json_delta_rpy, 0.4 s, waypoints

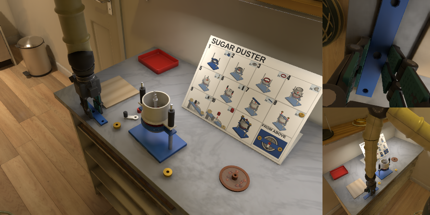R 574 -150 21, 0 0 -100, 87 -50 0, 29. Base. Camera -46 -654 680, 72 25 -65, 33 -94 0

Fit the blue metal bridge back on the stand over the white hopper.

{"arm": {"position": {"x": -0.4, "y": 0.5, "z": 36.5}, "rotation": {"roll": 0.0, "pitch": -0.1, "yaw": 0.0}, "grip": 0.18}}
